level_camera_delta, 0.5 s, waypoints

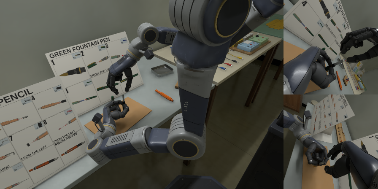R -80 445 628, 1 100 -6, -96 -1 -28, 26, tips 15 27 124, 24 67 125, 6 67 125, -10 40 66, -21 39 60. L -67 512 621, 72 -6 69, 68 -11 -72, 0, tips 18 -35 106, 19 -55 108, 6 -45 63, -10 -43 57, -20 -38 54. Base. Camera 611, 0 60 80, 100 0 0

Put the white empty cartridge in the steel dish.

R504502493500500500504t500493502i499509501m499494495r500500500l500500500 L500500500500500500499t502481489i503517487m500500501r500501500l501500500 B500500500
